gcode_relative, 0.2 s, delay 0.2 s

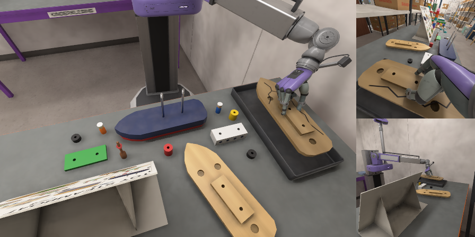R 761 376 105, 48 8 -87, 14 -99 -1, 22, tips 17 18 122, 14 76 123, 7 32 70, -8 28 65, -17 31 56. Base. Camera 1102 -80 574, -61 11 -79, 17 99 1

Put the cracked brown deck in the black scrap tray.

G91 G1 X-1.2 Y-0.1 Z-8.1 A-1.1 B-0.4 C1.0 S6.4
